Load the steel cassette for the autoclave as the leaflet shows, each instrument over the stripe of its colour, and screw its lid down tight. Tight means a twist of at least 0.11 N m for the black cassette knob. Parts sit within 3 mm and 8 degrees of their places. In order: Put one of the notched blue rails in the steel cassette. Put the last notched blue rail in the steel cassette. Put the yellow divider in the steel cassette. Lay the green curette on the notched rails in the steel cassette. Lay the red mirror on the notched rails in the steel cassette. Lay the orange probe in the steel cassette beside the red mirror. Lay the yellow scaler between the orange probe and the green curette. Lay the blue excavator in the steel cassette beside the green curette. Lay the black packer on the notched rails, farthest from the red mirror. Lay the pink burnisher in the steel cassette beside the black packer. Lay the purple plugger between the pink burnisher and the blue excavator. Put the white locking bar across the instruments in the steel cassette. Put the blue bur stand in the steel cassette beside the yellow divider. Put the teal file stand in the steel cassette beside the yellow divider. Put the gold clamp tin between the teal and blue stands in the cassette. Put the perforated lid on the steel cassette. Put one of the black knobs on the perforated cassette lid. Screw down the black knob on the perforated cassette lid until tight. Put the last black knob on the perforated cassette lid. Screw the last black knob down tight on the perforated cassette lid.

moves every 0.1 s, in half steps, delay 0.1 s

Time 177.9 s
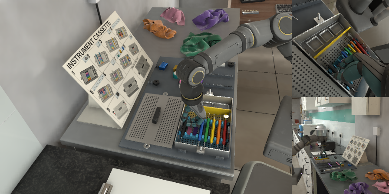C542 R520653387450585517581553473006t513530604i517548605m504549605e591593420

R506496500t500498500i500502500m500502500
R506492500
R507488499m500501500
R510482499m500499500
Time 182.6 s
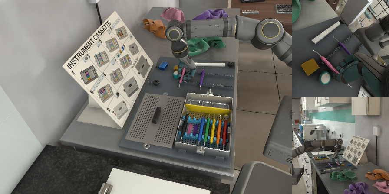C542 R524654452465593513589537474011t513528604i517551605m504551605e593604436

hold
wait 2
Rt500505500i500495500m500495500
hold
Ri500494500m500494500
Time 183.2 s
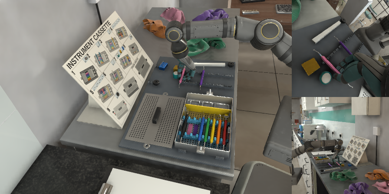C542 R524655452465593513589537474010t513528604i517550606m504551606e592605436

Rt500503499i500498499m500499499
Rt501507497i500496498m500498498
Rt501511496i500493497m500497498
Rt501512496m500496498
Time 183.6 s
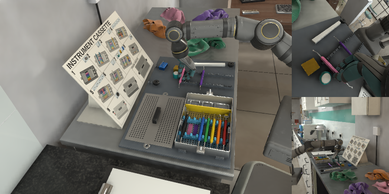C542 R524655452465593513589537474006t513529605i518548606m504548606e593605436

hold
Ri499493497
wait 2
R502492499
R502484499
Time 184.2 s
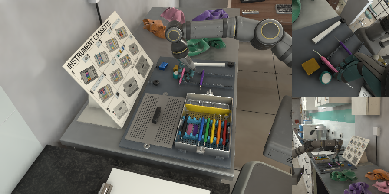C542 R524655452465593513589537474005t513531604i518548605m504548605e592605436

R500472497499500498500
R499462493
R499454474
R500452453499500496500
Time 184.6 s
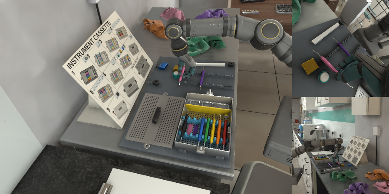C542 R524651451465593512589537474005t513531604i518548605m504548605e592604435

R500460435498500494500e494488481
R501470423499502493500e494488481
R502480419498502494500
R501482418498500494500
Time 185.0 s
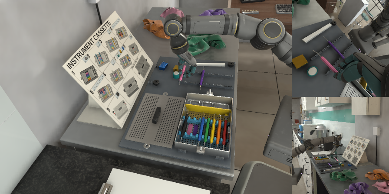C542 R523644442468594512590534474005t513531604i518548605m504548605e591602431

R500488416498500494500
R498494415498500494500
R498498415498500494500
R498498415498500494500
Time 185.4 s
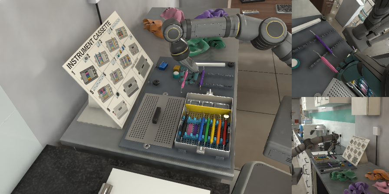C542 R523642427471595511591531473005t513531604i518548605m504548605e590600428

R498498415498500494500
R498498415498500494500
R498498415498500494500
R498496418498500494500
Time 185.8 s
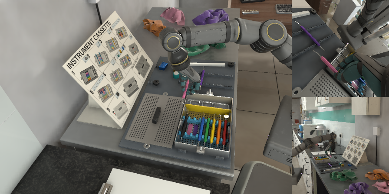C542 R523642413474596510592527473005t513531604i518548605m504548605e587599423

R498496418498500494500
R500498416498500494500
R500506416498500494500
R499512419498500494500
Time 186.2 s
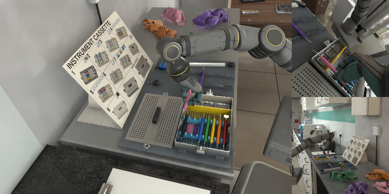C542 R523641398478597510593524472005t513531604i518548605m504548605e584601416

R499520422
R499524428497502497500
R499526440
R498526457499500498500
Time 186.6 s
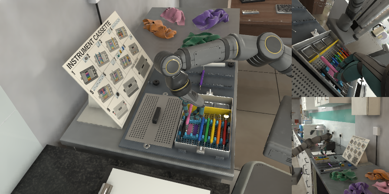C542 R522644384481598509594521472005t513531604i518548605m504548605e580603409

R499520477
hold
hold
hold
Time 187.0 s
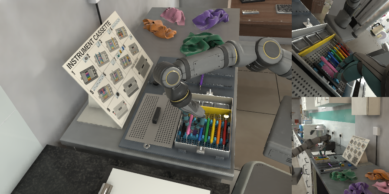C542 R522648379482598509594520472005t513531604i518548605m504548605e579605407

hold
hold
hold
R503496503
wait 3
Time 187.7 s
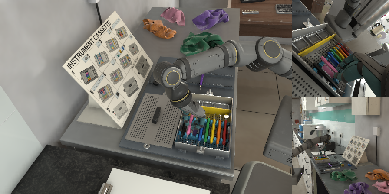C542 R522648379481598508594520472005t513531604i518548605m504548605e579605407

hold
R500502503502500499500
R500504503504498499500
R498506501504498499500
R500506500506498498500
R501506502506498498500
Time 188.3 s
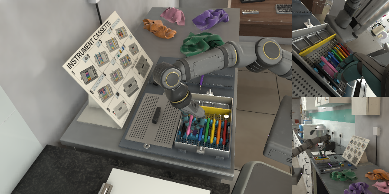C542 R522649379482598510594520473005t513531604i518548605m504548605e578605406

R501508502507498499500
R501506502
R501506502
R501504502
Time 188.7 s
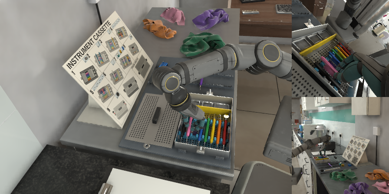C542 R522650379483598513595520475005t513531604i518548605m504548605e578606405

R501506502
hold
R501504502
R501504502
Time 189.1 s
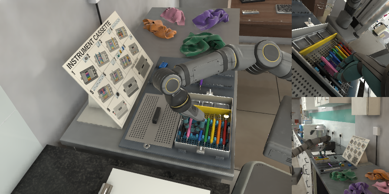C542 R522651379483598513595520475005t513531604i518548605m504548605e578606405

R501504502
R501504502
R501504502
R501504502
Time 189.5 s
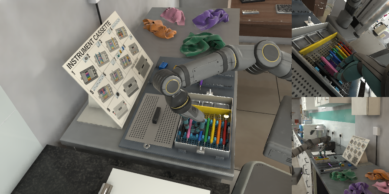C542 R522652379483598513595520475005t513531604i518548605m504548605e578606405

R501504502
R501504502
R501504504
R503504503
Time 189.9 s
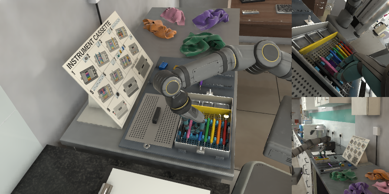C542 R522653379482598513595520475004t513531604i518547605m504548605e578607405

hold
R501504502
hold
hold
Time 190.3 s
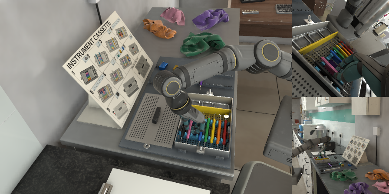C542 R522653379482598513595521475004t513531604i518547605m504548605e578606406

R500498503
hold
hold
R501500502
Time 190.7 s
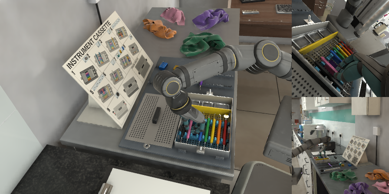C542 R522653379482598513595521475004t513531604i518547605m504548605e578607406

hold
hold
R501498502t500506498i500497499m500498499
R504494502t500501500i500499500m500499500
R504492502t500499500i500501500m500501500
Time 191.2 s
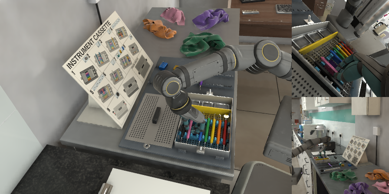C542 R522653379482598513595520475005t513530604i518548605m504548605e578607406

R504490502t500498500i500502500m500502500
R504488502
R503484500m500502500
R501478502i500501500
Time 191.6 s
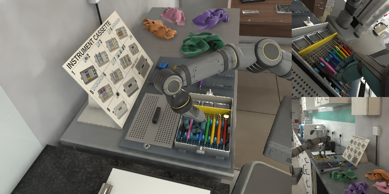C542 R523652379483598513595520475009t513528604i518549605m504550605e578606406

R500474500i500501500m500501500
R501480502
R501488502
hold
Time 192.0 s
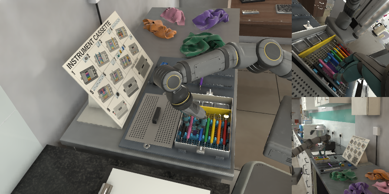C542 R523648378483598513595520475010t513528604i518550605m504551605e578605405

hold
hold
R501490502493502504500
R501480504487508506500
R505472512488520510500
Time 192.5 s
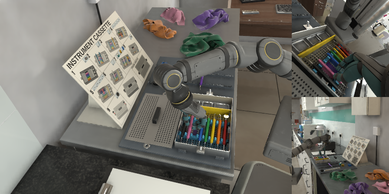C542 R523647378482598512594521474010t513528604i518551605m504551605e579605405

R508470519493530511500
R509474523501540510500
R511478528505544509500
R510482531506546508500
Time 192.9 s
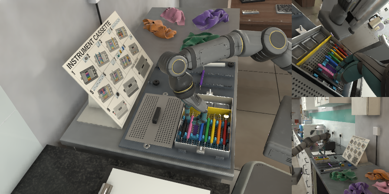C542 R524643381478597512587525457010t513528604i518551605m504551605e583599411

R510484533508546506500
R510488536508548506500
R511492538507548505500
R512494539507548505500
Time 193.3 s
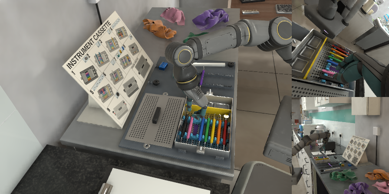C542 R525640387479595523570531436010t513528604i518551605m504551605e589594416

R515496540505548506500
R515496540505548506500
R515496540504548505500
R511496541504548502500
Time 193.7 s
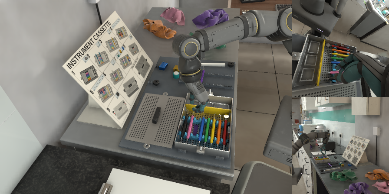C542 R527640394483593532548536420010t513528604i518551605m504551605e595588419

R511496541501548502500
R509496542498548501500
R511496541498548501500
R509498542496548501500
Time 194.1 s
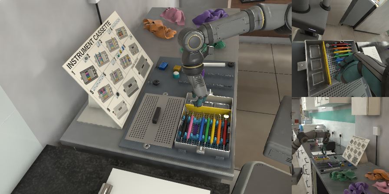C542 R529639401492593536524537410010t513528604i518551605m504551605e601585421

R509498542496548501500
R511498541494548500500e530488514
R511498541494548500500
R511498541494548500500
